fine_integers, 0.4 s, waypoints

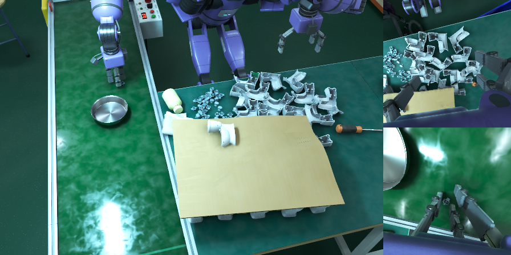R 336 -575 31, 0 0 -100, -100 -10 0, 25. L 558 125 251, 0 0 -100, 0 100 0, 128. Camera 1582 -552 1185, -61 16 -78, 23 97 1
33635,-57500,3127,-23278,21075,-21,2502,55839,12543,25115,6,31408,44,12800

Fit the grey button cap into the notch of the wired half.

33674,-57479,2397,-23281,21074,-18,2501,55840,12540,25115,4,31407,45,12800
